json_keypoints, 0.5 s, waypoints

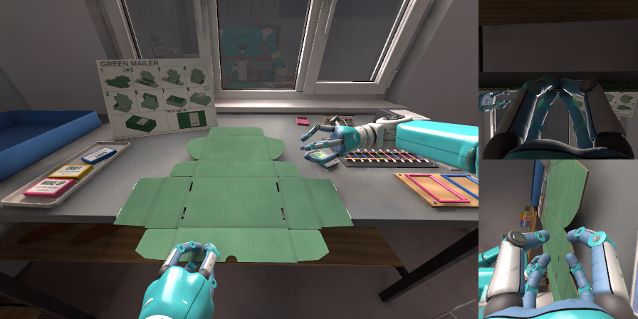R 556 -193 810, 5 96 -26, -52 -20 -83, 35, tips 0 -24 123, 24 0 123, 0 24 123, -24 0 123. L 299 67 742, 86 -8 -50, -29 73 -61, 8, tips 0 10 122, 8 0 123, 0 -12 122, -12 0 123. Base. Head 0 35. Camera 165 0 1043, 82 0 -57, 0 -100 0
{"right": {"points": [550.3, -308.7, 840.8, 570.7, -187.5, 832.7, 542.3, -198.3, 786.9], "thumb": [0.0, -24.5, 123.3], "index": [24.4, 0.0, 123.0], "middle": [0.0, 23.9, 123.0], "ring": [-24.4, 0.0, 123.0]}, "left": {"points": [196.0, 76.1, 803.0, 295.0, 77.1, 733.8, 303.3, 56.3, 751.2], "thumb": [0.0, 10.1, 122.4], "index": [8.2, 0.0, 123.2], "middle": [0.0, -11.6, 122.1], "ring": [-11.8, 0.0, 122.7]}, "base": [0.0, 0.0, 0.000], "head": [-0.001, 0.611]}

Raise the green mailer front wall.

{"right": {"points": [550.5, -308.6, 840.9, 571.0, -187.4, 833.0, 542.3, -198.3, 786.7], "thumb": [0.0, -24.6, 122.6], "index": [24.5, 0.0, 123.0], "middle": [0.0, 24.6, 122.9], "ring": [-24.5, 0.0, 123.0]}, "left": {"points": [189.3, 78.8, 797.8, 286.4, 77.2, 726.6, 292.8, 62.3, 738.4], "thumb": [0.0, -9.4, 108.6], "index": [-21.0, 0.0, 98.7], "middle": [0.0, 17.1, 101.3], "ring": [17.9, 0.0, 100.6]}, "base": [-0.1, 0.0, 0.000]}
